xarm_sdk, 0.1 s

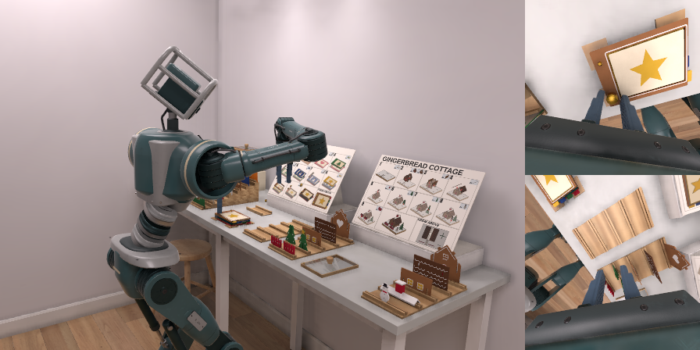R 443 -95 231, 0 0 -100, 95 -31 0, 28. L 374 249 42, 0 -1 -100, -55 -83 1, 29. Base. Camera -619 -1310 574, 61 77 -20, 79 -61 3
right.set_servo_cartesian([443.0, -95.5, 231.1, 179.8, 0.2, 72.0])
right.set_gripper_position(216)
left.set_servo_cartesian([373.8, 249.3, 42.5, 179.3, -0.3, -33.6])
left.set_gripper_position(222)
base.move(0.0, 0.0, 0.0)

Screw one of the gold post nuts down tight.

left.set_servo_cartesian([373.8, 249.4, 42.5, 179.3, -0.3, -33.7])
left.set_gripper_position(205)
base.move(-0.1, -0.2, 0.0)
